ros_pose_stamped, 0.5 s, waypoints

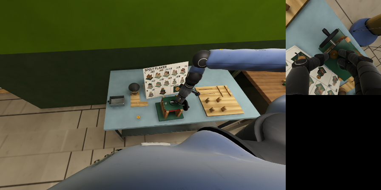R 471 -390 181, 0 0 -100, -62 79 -1, 27, tips 0 -26 176, 15 24 178, -15 24 178. Base. Camera 124 -23 886, 53 -11 -84, -20 -98 0
pose: {position: {x: 0.4714, y: -0.3899, z: 0.1807}, orientation: {x: -0.327, y: 0.945, z: -0.002, w: 0.001}}
gripper: {position: 0.0269}
thumb: {thumb_x: 0.0000, thumb_y: -0.0255, thumb_z: 0.1765}
index: {index_x: 0.0152, index_y: 0.0237, index_z: 0.1784}
middle: {middle_x: -0.0152, middle_y: 0.0241, middle_z: 0.1782}
base: {forward: 0.0000, left: 0.0000, turn_left: 0.000}

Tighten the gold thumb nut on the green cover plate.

pose: {position: {x: 0.4724, y: -0.3881, z: 0.1816}, orientation: {x: -0.725, y: 0.689, z: -0.003, w: -0.002}}
gripper: {position: 0.0275}
thumb: {thumb_x: 0.0000, thumb_y: -0.0263, thumb_z: 0.1764}
index: {index_x: 0.0152, index_y: 0.0238, index_z: 0.1784}
middle: {middle_x: -0.0152, middle_y: 0.0239, middle_z: 0.1781}
base: {forward: 0.0001, left: 0.0000, turn_left: 0.000}
